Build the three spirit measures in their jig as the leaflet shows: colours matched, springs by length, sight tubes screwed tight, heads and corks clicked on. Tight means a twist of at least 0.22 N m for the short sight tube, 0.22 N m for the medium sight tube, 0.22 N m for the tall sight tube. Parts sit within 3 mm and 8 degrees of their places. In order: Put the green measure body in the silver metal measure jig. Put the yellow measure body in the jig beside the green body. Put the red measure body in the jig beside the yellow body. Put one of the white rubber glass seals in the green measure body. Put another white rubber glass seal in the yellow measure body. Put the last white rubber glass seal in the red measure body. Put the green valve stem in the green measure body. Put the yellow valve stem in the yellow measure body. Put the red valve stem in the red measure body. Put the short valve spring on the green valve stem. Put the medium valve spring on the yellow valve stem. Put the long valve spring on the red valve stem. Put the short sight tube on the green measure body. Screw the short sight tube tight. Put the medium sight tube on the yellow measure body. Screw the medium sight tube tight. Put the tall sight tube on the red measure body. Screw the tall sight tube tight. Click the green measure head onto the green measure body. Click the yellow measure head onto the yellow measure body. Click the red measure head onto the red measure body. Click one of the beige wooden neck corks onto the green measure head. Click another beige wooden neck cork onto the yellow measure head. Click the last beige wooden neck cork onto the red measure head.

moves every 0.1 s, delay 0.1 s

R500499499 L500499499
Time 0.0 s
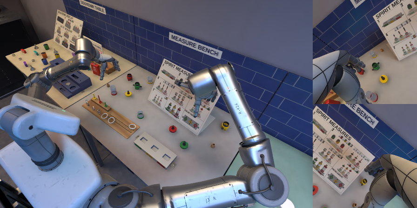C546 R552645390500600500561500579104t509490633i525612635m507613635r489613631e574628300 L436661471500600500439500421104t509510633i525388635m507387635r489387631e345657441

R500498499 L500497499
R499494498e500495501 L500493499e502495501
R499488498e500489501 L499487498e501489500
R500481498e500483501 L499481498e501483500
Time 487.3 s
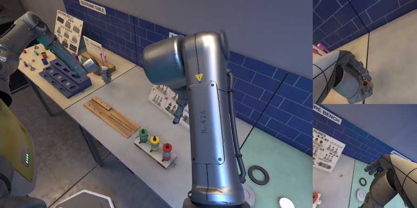C546 R528597340500600500587500549104t509490633i525612635m507613635r489613631e514582248 L416708513500600500472500404012t516465634i526438635m506438635r489454560e353591469

L532475471500514500500t501481494
L540479464500518500500t501481494e513491501
L541482462500519500500t501481494e516492501
L541483460500519500500t501480494e517494501
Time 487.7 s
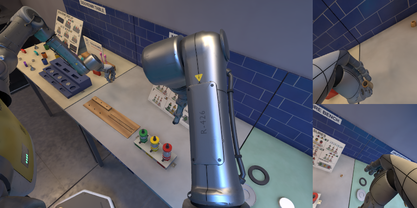C546 R528597340500600500587500549104t509490633i525612635m507613635r489613631e514582248 L427698503500600501456500410012t516466634i526438635m506438635r489453560e353585469

L539484459500519500500t501480494e516496501
L537484457500519499500t501480494e517494501
L534486455500519499500t501480493e521496500
L532487452499518500500t501480493
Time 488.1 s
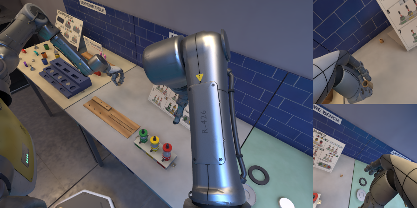C546 R529597340500600500587500549104t509490633i525612635m507613635r489613631e514582248 L444692486500600501433501426012t516466634i526438635m506438635r489453560e359583469

L530488450499518500500t501480493
L527489448499519500500t501480493
L523491447500518499500t501481493e523500499
L522491446500518499500t501481493e525497499
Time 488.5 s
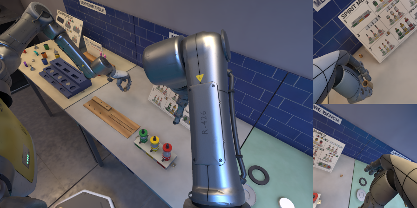C546 R529597340500600500587500549104t509490633i525612635m507613635r489613631e514582248 L456687466500600501416501446011t516465634i526438635m506438635r489453560e367582469

L522491446500518499500t501481493
L522491446499518500500t501481494
L522491446499518500500t500481494
L522491446499518500500t500481494e534497494
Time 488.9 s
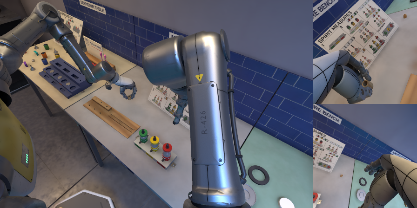C546 R528597340500600500587500549104t509490633i525612635m507613635r489613631e514582248 L465684444501600501405501469012t516466634i526438635m506438635r489453560e377581468

L521492446500518500500t500480494e537497492
L522491446500518500500t500480494m500509496e539496490
L522491446499518500500t500480493e539497488
L522491446499518499500t500480493e541495485
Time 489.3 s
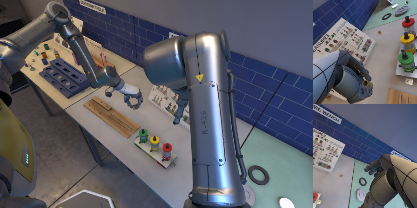C546 R529597340500600500587500549104t509490633i525612635m507613635r489613631e514582248 L475681422501600501400501494012t516466634i526438635m507438635r489453560e391580465

L521492447500517499500t500480493
L520496450500516500500t500480493
L517503456500515500500t500480493
L510512472499510499500t500480493
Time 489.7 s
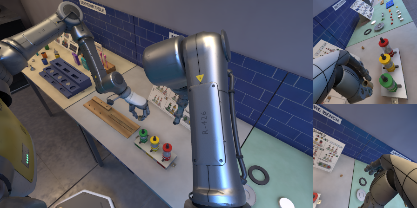C546 R529597340500600500587500549104t509490633i525612635m507613635r489613631e514582248 L484678400501600501402501519012t516466634i526438635m507438635r489453560e408578458

L503519489t500481493
L499514499t500481493
Lt500480493
Lt500480493
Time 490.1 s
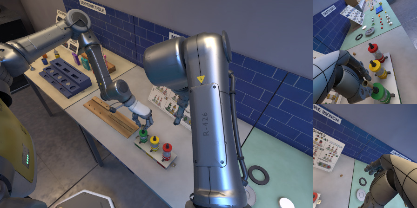C546 R529597340500600500587500549104t509490633i525612635m507613635r489613631e514582248 L487684393502600500404502528012t516466634i526438635m507438635r489453560e413584455

Lt500481493
Lt500481493
Lt500481493
L499500501t500480494
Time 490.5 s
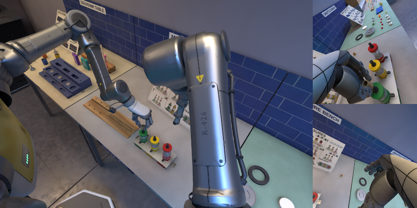C546 R529597340500600500587500549104t509490633i525612635m507613635r489613631e514582248 L486684393502600500404502527012t516466634i526438635m507438635r489453560e413585455

L498500501t500481494
Lt500481494
Lt500480493
Lt500480493
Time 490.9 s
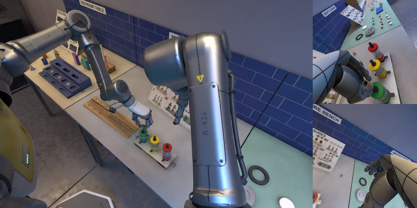C546 R529597340500600500587500549104t509490633i525612635m507613635r489613631e514582248 L486685393502600500404502527012t516466634i526438635m507438635r489453560e413585456

Lt500480493
L499501500t500480493
L499504499t500480493e505502497
L498506498t500480493
L498506498t500480493
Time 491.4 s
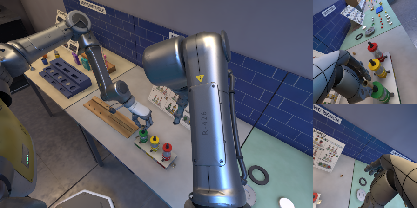C546 R529597340500600500587500549104t509490633i525612635m507613635r489613631e514582248 L486686393502600500404502527012t516466634i526438635m507438635r489453560e413585455

L498505499t500481493
L499502500t500481493
Lt500481493
Lt500481494
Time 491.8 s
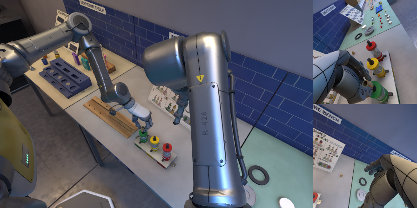C546 R529597340500600500587500549104t509490633i525612635m507613635r489613631e514582248 L486688392502600500404502527012t516466633i526438635m507438635r489453560e414587455

Lt500481494
L499503500t500481494
L499509500t500480494
L498512500t500480494
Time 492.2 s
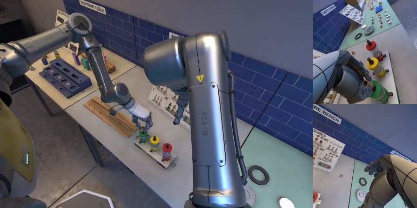C546 R529597340500600500587500549104t509490633i525612635m507613635r489613631e514582248 L486689392502600500404502527012t516466634i526438635m507438635r489453560e414588455

L499510500t500480493
L499507500t500480493
Lt500480493
Lt500481494
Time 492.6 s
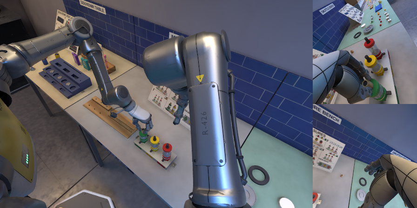C546 R529597340500600500587500549104t509490633i525612635m507613635r489613631e514582248 L486692392502600500404502527011t516465634i526438635m507438635r489453560e414592455

Lt500481494
Lt500481494
L498501500t500480494i498509497
L498498500t500480493
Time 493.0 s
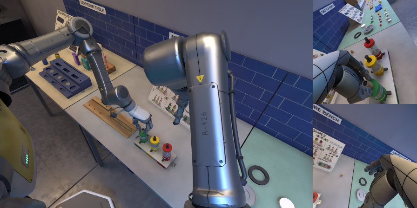C546 R529597340500600500587500549104t509490633i525612635m507613635r489613631e514582248 L486692392502600500404502527012t516466634i526438635m507438635r489453560e414592455

L499497500t500480493
L499496500t500481493
L499495499t500481493m499510495
Lt500481493
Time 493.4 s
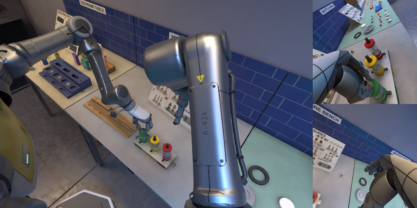C546 R529597340500600500587500549104t509490633i525612635m507613635r489613631e514582248 L486691393502600499404502527012t516465634i526437635m507438635r489453560e414591455

Lt500481493
Lt500481493
Lt500481493
L499500500t500481494
L498502500t500481494
L498503500t500481494
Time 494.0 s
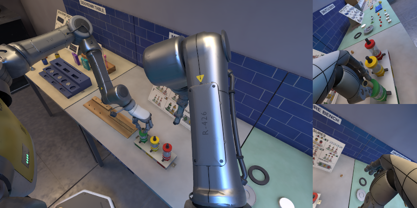C546 R529597340500600500587500549104t509490633i525612635m507613635r489613631e514582248 L486691392502600500404502527012t516465633i526437635m506438635r489453560e414591455

Lt500481493
Lt500481493
Lt500481494
Lt500481494
Lt500490497i499505498m500505498
Lt500499500i500499500m500501500
Lt500501500m500499500
Li500499500
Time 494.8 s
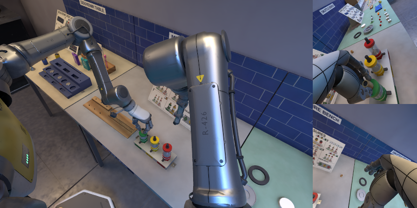C546 R529597340500600500587500549104t509490633i525612635m507613635r489613631e514582248 L486692392502600500404502527015t516467634i527436635m507437636r489453560e413592455

Lm500499500
Lt500501500i500499500m500499500
Lt499504500i500495500m500495500
Lt499509500i499489500m500488500r500502505
Lt498510500i499488500m500487500
Lt499506500m500492500r500501506
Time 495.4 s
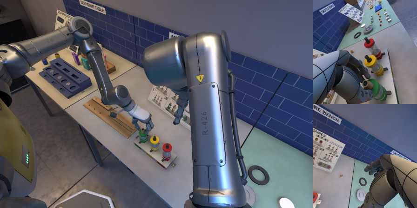C546 R529597340500600500587500549104t509490633i525612635m507613635r489613631e514582248 L486692392502600500404502527030t515474634i526428635m507427635r489454563e413592455

Lt500501500i500497500r500501506
hold
L499493500r500501503
L499481500r500501502
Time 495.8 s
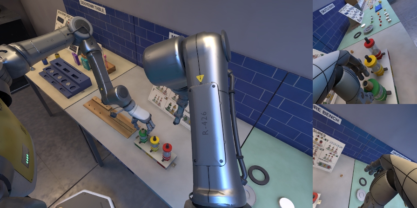C546 R529597340500600500587500549104t509490633i525612635m507613635r489613631e514582248 L486692392502600500404502527038t514477634i526422635m507422635r489456570e413592455

L496474508500498500500
L489474523500494500500e482475508
L482483537500491500500e471482513
L478494547500488500500e463491517
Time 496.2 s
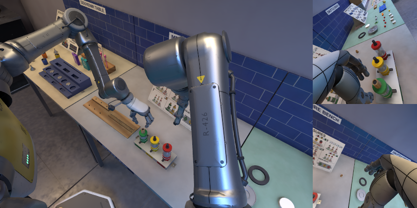C546 R529597339500600500587500549104t509490633i525612635m507613635r489613631e514582248 L484682398503600500403503522038t514477634i526422635m507422635r489457571e409584457

L476503552500487501500e463499515
L476506554500487501500e463501513
L477506553500487500500e462501512
L477506552500487500500
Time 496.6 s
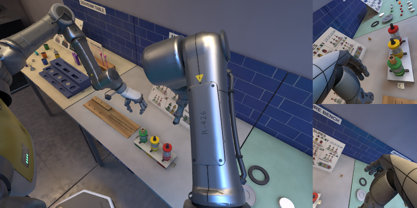C546 R529597340500600500587500549104t509490633i525612635m507613635r489613631e514582248 L475683420502600500400502504038t514477634i526422635m507422635r489457571e393582464

L477505552500487501500
L476505552500487501500
L477505552500487500500
L477505552501487500500e475501502
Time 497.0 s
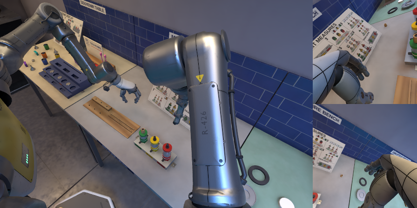C546 R529597340500600500587500549104t509490633i525612635m507613635r489613631e514582248 L466686442501600499401501486038t514477634i526422635m507422635r489457571e377582468

L477505552501487500500e479498501
L477505552500487500500e478499501
L477505552500487501500
L477505552500486501500
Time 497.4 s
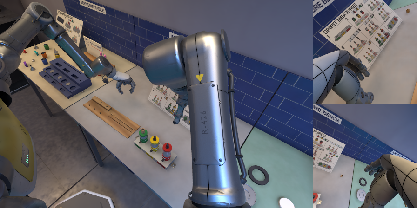C546 R529597340500600500587500549104t509490633i525612635m507613635r489613631e514582248 L457688464501600499405501468038t514477634i526422635m507422635r489457571e366582469

L477505552501486500500
L477505551501487500500
L476505552501487500500
L477505551500487500500e497503500
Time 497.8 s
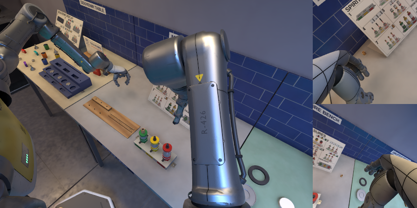C546 R528597340500600500587500549104t509490633i525612635m507613635r489613631e514582248 L448691486501600500413500450038t514477634i526422635m507422635r489457571e358583469

L478504551501487500500
L479504549501487501500
L481503542501489501500
L485502532501492500500
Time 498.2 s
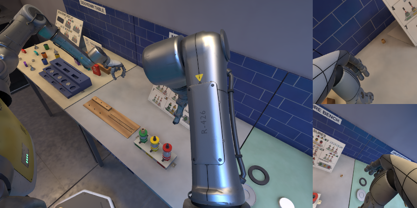C546 R528597340500600500587500549104t509490633i525612635m507613635r489613631e514582248 L439693507500600499424499435038t514477634i526422635m507422635r489457571e356584469

L490501519501495500500
L496499507
L499499500501499500500
hold
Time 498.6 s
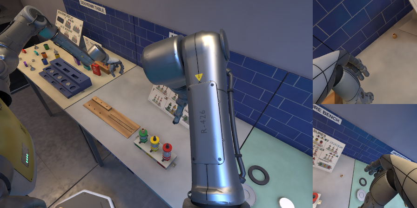C546 R528597340500600500587500549104t509490633i525612635m507613635r489613631e514582248 L436694515500600500428500431038t514477634i526422635m507422635r489457571e356586469

hold
hold
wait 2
L500498497
hold
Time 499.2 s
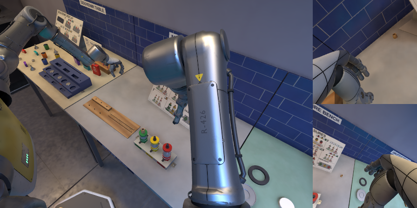C546 R528597340500600500587500549104t509490633i525612635m507613635r489613631e514582248 L436694515500600500428500430038t514477634i526422635m507422635r489457571e356586469

hold
hold
B501503496
B505509484
B511519467
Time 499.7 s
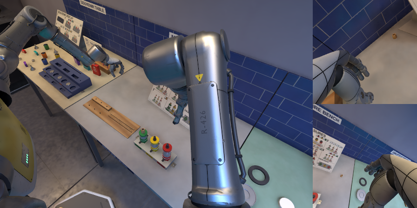C546 R528597340500600500587500549104t509490633i525612635m507613635r489613631e514582248 L436694514500600500428500431038t514477634i526422635m507422635r489457571e356586469

B517527450
B521534439
B524537432
B524538431
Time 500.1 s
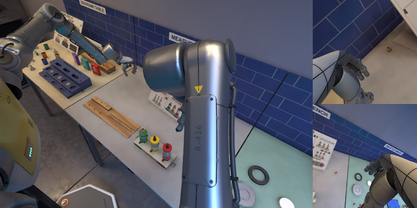C546 R532597331500600500593500537104t509490633i525612635m507613635r489613631e505582242 L463694516500600500420500440038t514477634i526422635m507422635r489457571e378586482

B522536435
B519531445
B514522458
B508512476
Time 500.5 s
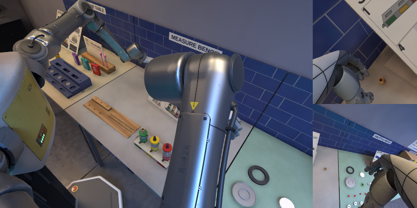C546 R534597320500600500598500520104t509490633i525612635m507613635r489613631e492582236 L500694514500600500410500456038t514477634i526422635m507422635r489457571e410586495

hold
hold
hold
hold
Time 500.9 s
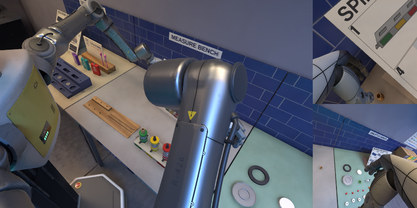C546 R534597316500600500599500516104t509490633i525612635m507613635r489613631e488582235 L509694511500600500408500460038t514477634i526422635m507422635r489457571e418585497

L500501501
hold
hold
hold
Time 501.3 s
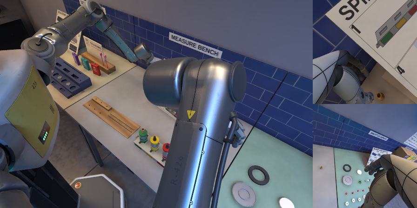C546 R535597316500600500599500516104t509490633i525612635m507613635r489613631e489582235 L509694512500600500408500460038t514477634i526422635m507422635r489457571e418586497

hold
L497492500
L496491502
L495506503500499500500
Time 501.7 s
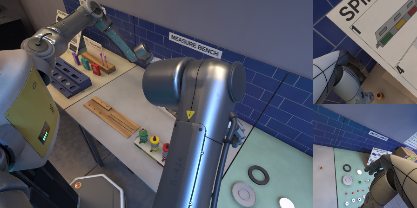C546 R534597316500600500599500516104t509490633i525612635m507613635r489613631e489582235 L508693512500600500408500460038t514477634i526422635m507422635r489457571e417585497

L496525502
L497532501
L498525500
L498513499
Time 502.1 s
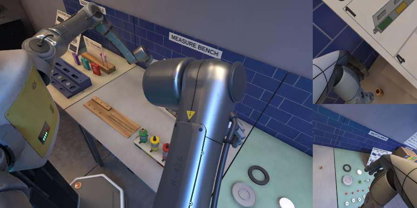C546 R534597316500600500599500516104t509490633i525612635m507613635r489613631e489582235 L507700513500600500409500459038t514477634i526422635m507422635r489457571e417591497

hold
hold
hold
hold
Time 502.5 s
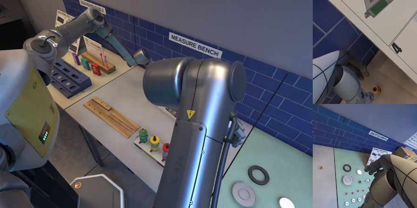C546 R534597316500600500599500516104t509490633i525612635m507613635r489613631e489582235 L507704513500600500409500459038t514477634i526422635m507422635r489457571e417595497

hold
L501499499
hold
L500498499
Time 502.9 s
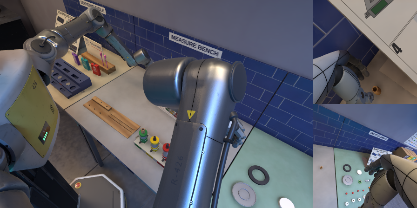C546 R534597316500600500599500516104t509490633i525612635m507613635r489613631e489582235 L507704513500600500409500459038t514477634i526422635m507422635r489457571e417595497

hold
hold
hold
L499507499
L499516499
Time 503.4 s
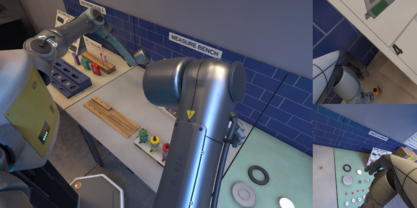C546 R534597316500600500599500516104t509490633i525612635m507613635r489613631e489582235 L507704513500600500409500459038t514477634i526422635m507422635r489457571e418595497

L498522498
L498522499
L498520499
L499516498
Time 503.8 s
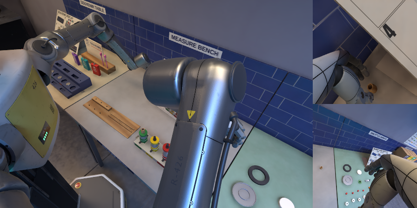C546 R534597316500600500599500516104t509490633i525612635m507613635r489613631e489582235 L507712514500600500409500459038t514477634i526422635m507422635r489457571e418602497

L499508498
hold
L499499499
hold
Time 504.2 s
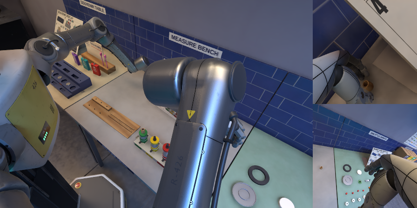C546 R534597316500600500599500516104t509490633i525612635m507613635r489613631e489582235 L507717513500600500409500459038t514477634i526422635m507422635r489457571e418607496

Lt500499500i500502500m500502500
Lt501496500i500505500m500505500
Li500505500m500505500
Lt501496500i500505500m500505500
Lt501497500i500505500m500505500
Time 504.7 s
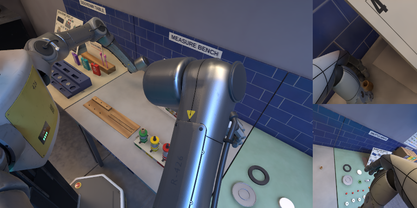C546 R534597316500600500599500516104t509490633i525612635m507613635r489613631e489582235 L507717513500600500409500459031t515474634i526427635m507427635r489457571e418607496

Lt500497500i500505500m500505500
Lt500497500i500505500m500505500
Lt501497500i500505500m500505500
Lt501496500i500505500m500505500
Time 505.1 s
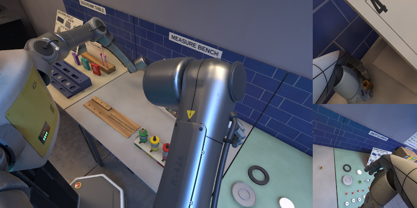C546 R534597316500600500599500516104t509490633i525612635m507613635r489613631e489582235 L507717513500600500409500459021t515470634i526433636m507433636r489457571e418607496

Li500506500m500505500
Lt500501501i500506500m500506500
Lt500496499i499502499m500502499
Lt501486496i498504498m500504497r500500497
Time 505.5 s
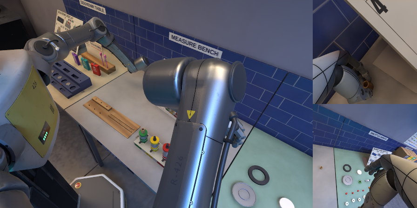C546 R534597316500600500599500516104t509490633i525612635m507613635r489613631e489582235 L507717513500600500409500459015t515469635i526438636m507438636r489457571e418607496

Lt503477492i498507496m500507495
Lt502478493i498509496m499509495r500500497
Lt502479493i498511496m499510495r500500497
Lt502480494r500500497
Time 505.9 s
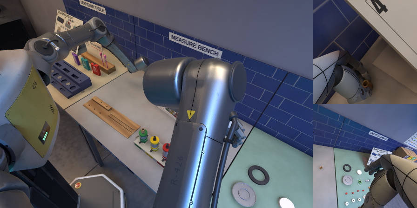C546 R534597316500600500599500516104t509490633i525612635m507613635r489613631e489582235 L507717513500600500409500459012t516466633i526437635m507438635r489457568e418607496

Lt502480494m500510496r500500497
L499497499t502480494r500499497
L499491499t501480493r500499497
L499484499t501480493r500499497
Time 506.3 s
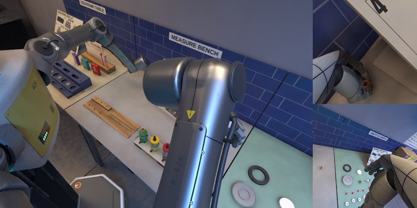C546 R534597316500600500599500516104t509490633i525612635m507613635r489613631e489582235 L507717513500600500409500459012t516466634i526438635m507438635r489456564e418607496

L499480499t501480493
L499481499t501480493r500499498
L499489499t501480493
Lt501480493r499498499
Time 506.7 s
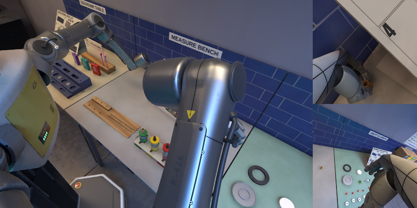C546 R534597316500600500599500516104t509490633i525612635m507613635r489613631e489582235 L507710513500600500409500459012t516466634i526438636m507438635r489455561e417601497

L499498499t501480493
Lt501480493
L499497499t501480493
L496488499500501500500t501480493e504489500
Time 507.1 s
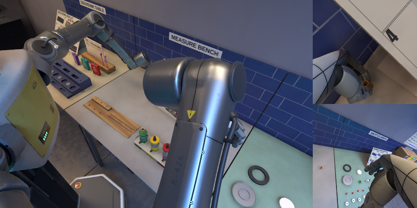C546 R534597316500600500599500516104t509490633i525612635m507613635r489613631e489582235 L507709514500600500409500459012t516466634i526437636m507438635r489453560e417600497

L490477501500502500500t501480493
L477469505500506500500t501480493
L463468508500510500500t501480493
R498499499 L454468504500514500500t501480493
